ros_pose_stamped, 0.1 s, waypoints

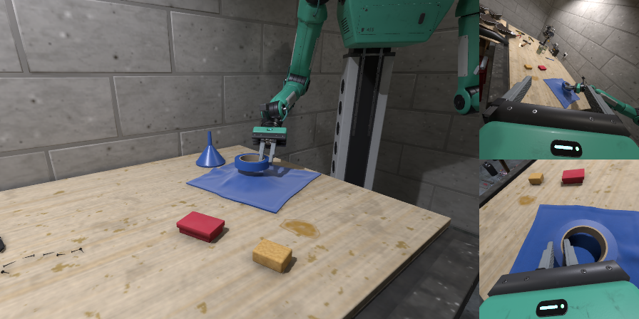R 370 -403 67, 78 -7 -63, -10 -99 -1, 20. L 473 116 307, 23 -97 -7, -88 -24 40, 110. Camera 1143 -364 323, -94 -15 -31, -15 99 -1
right_pose: {position: {x: 0.3696, y: -0.4025, z: 0.0670}, orientation: {x: 0.900, y: -0.049, z: 0.432, w: 0.017}}
right_gripper: {position: 0.0204}
left_pose: {position: {x: 0.4733, y: 0.1162, z: 0.3072}, orientation: {x: 0.656, y: -0.324, z: 0.436, w: 0.524}}
left_gripper: {position: 0.1100}

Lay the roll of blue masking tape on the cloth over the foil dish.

right_pose: {position: {x: 0.3632, y: -0.4015, z: 0.0590}, orientation: {x: 0.901, y: -0.049, z: 0.431, w: 0.018}}
right_gripper: {position: 0.0005}
left_pose: {position: {x: 0.4731, y: 0.1166, z: 0.3073}, orientation: {x: 0.656, y: -0.324, z: 0.436, w: 0.523}}
